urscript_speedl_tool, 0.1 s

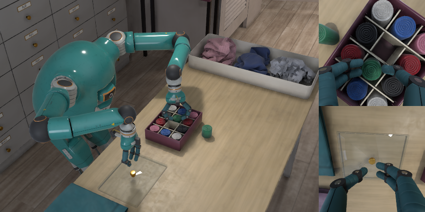R -140 1153 1126, 1 100 0, 41 0 91, 19, tips 0 -18 145, 12 17 147, -12 17 147. L 56 1211 1443, 7 96 -26, -100 5 -7, 38, tips 0 28 130, 12 -25 130, -12 -28 131. Base. Camera 1262, -1 62 79, 100 2 0

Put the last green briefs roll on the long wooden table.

speedl(in_tool([0.000, 0.000, 0.000, 0.00, 0.00, 0.00]), a=5) # right
rq_move(216) # right
set_thumb([0.000, 0.000, 0.000]) # right
set_index([0.000, 0.000, 0.000]) # right
set_middle([0.000, 0.000, 0.000]) # right
speedl(in_tool([0.000, 0.000, 0.000, 0.00, 0.00, 0.00]), a=5) # left
rq_move(181) # left
set_thumb([0.000, 0.000, 0.000]) # left
set_index([0.000, 0.019, 0.000]) # left
set_middle([0.000, 0.000, 0.000]) # left
set_base([0.000, 0.000, 0.00])
